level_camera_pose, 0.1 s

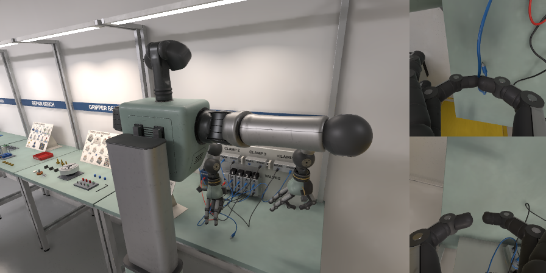R 348 573 768, 1 100 8, -99 0 15, 12, tips 0 -16 129, 23 102 129, 0 14 131, -23 103 129. L 32 664 882, 8 98 -17, 47 11 88, 0, tips 0 9 129, 23 -78 145, 0 -5 132, -23 -78 145. Base. Camera 793, -2 31 95, 100 5 0
R587643442501600508401500515012t500500500i500500500m500500500r500500500 L508666471508598483547511588000t500500500i500500500m500500500r500500500 B500500500

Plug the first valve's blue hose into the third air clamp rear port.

R587643442501600508401500515011i500500501 L503672474509598482547512587000t500488492m500521484
